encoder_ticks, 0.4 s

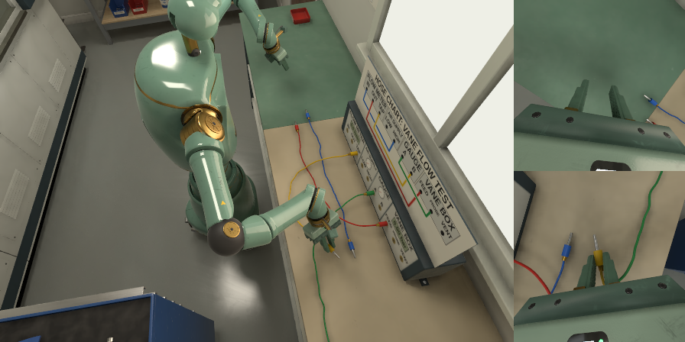R joints 50 86 -65 115 71 -88 128, 407 -533 871, 23 -44 -87, -88 -47 0, 14. L joints 114 64 -113 140 94 -101 135, 413 282 969, 38 18 -91, 42 -91 0, 38. Torso joints 304. Base. Camera 200 -803 1813, 1 54 -84, 99 -14 -8
2614,3032,1308,3357,2858,1048,3503,14,3344,2776,760,3641,3114,897,3584,38,304,0,0,2048

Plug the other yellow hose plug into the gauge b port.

2631,3024,1334,3371,2844,1126,3284,0,3344,2776,760,3641,3114,897,3583,38,304,0,0,2048
